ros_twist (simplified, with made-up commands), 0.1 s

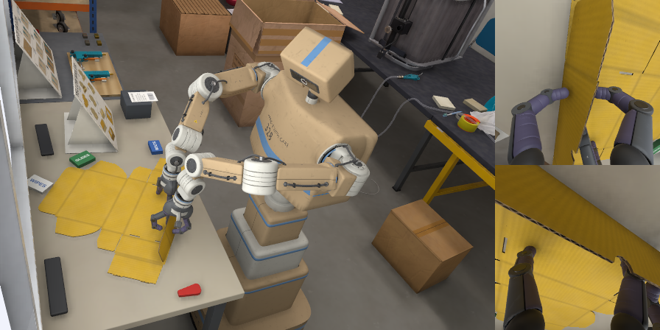R 462 -49 816, 8 0 -100, 6 100 0, 126, tips 0 -75 146, 0 75 146. L 484 74 827, 19 -7 -98, 93 -32 20, 33, tips 0 29 130, 0 -20 132. Base. Camera 861 962 1942, -44 -64 -62, -89 41 21

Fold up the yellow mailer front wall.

right_twist: {linear: {x: 0.000, y: 0.000, z: 0.000}, angular: {x: 0.00, y: -0.02, z: 0.00}}
right_gripper: {position: 0.118}
right_thumb: {thumb_x: 0.000, thumb_y: 0.000, thumb_z: 0.000}
right_index: {index_x: 0.000, index_y: 0.000, index_z: 0.000}
left_twist: {linear: {x: -0.003, y: 0.003, z: 0.002}, angular: {x: 0.00, y: 0.00, z: 0.00}}
left_gripper: {position: 0.034}
left_thumb: {thumb_x: 0.000, thumb_y: 0.000, thumb_z: 0.000}
left_index: {index_x: 0.000, index_y: -0.019, index_z: 0.004}
cmd_vel: {linear: {x: 0.000, y: 0.000}, angular: {z: 0.00}}
